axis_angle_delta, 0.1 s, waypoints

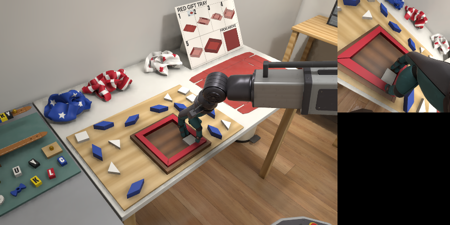R 515 404 844, -26 -5 -97, 95 19 -26, 46, tips 15 17 123, 24 78 123, 6 78 123, -9 32 78, -19 32 70. Base. Camera -9 816 1492, 66 -40 -64, -49 -87 4

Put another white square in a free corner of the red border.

position: 0.4 -0.2 1.2; rotation: 0.37 -0.93 -0.05 0.9; gripper: 4.9; thumb: 0.0 -0.1 0.0; index: 0.0 0.2 0.0; middle: 0.0 0.2 0.0; ring: 0.0 0.0 0.0; little: 0.0 0.0 0.0
